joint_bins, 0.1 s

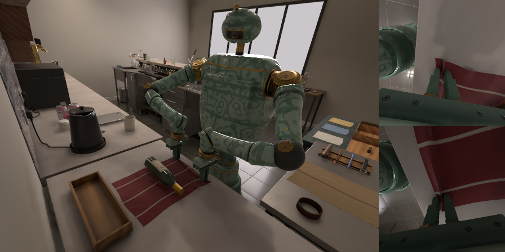R joints 68 31 -106 117 -150 91 -24, 305 -106 13, 0 -1 -100, 100 -1 0, 12. L joints 61 32 -97 116 85 -98 28, 307 100 13, 0 0 -100, 100 -1 0, 11. Torso joints 423. Base. Camera 799 508 557, -62 -67 -41, -75 66 6

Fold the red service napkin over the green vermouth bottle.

128 128 128 127 129 128 127 17 128 128 128 127 128 128 127 17 128 128 128 128
